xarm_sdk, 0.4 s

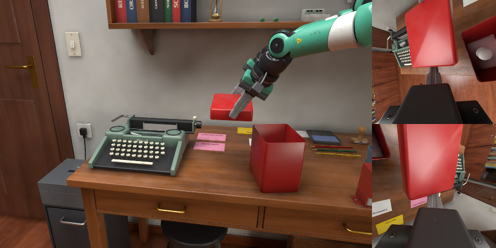R 434 -159 244, 61 13 -78, 76 19 62, 0. L 383 12 239, 52 -22 -83, -85 -20 -48, 0. Base. Camera 205 765 497, 38 -85 -36, -92 -40 -1
right.set_servo_cartesian([434.5, -158.6, 243.9, 141.4, 0.8, 103.2])
right.set_gripper_position(0)
left.set_servo_cartesian([383.4, 12.0, 238.8, -149.9, -16.8, -86.3])
left.set_gripper_position(0)
base.move(0.0, 0.0, 0.0)

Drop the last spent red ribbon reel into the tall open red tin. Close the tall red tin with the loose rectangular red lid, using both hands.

right.set_servo_cartesian([363.3, -141.5, 236.2, 142.3, -0.4, 108.9])
left.set_servo_cartesian([303.1, 11.3, 235.8, -150.1, -18.4, -81.0])
left.set_gripper_position(4)
base.move(0.2, 0.1, 0.0)
